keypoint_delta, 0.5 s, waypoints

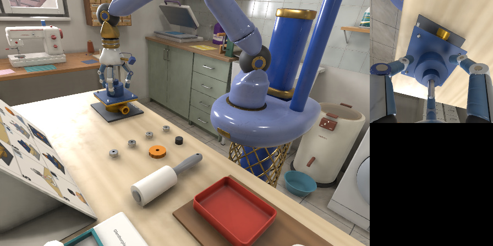R -254 309 830, 0 100 0, -83 0 -56, 82, tips 0 -49 146, 42 24 147, -43 24 147. Base. Camera 410, 3 48 88, 100 -6 0

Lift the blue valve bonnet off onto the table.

R500500500485500490515500510t500510500i491495500m509495500 B500499500
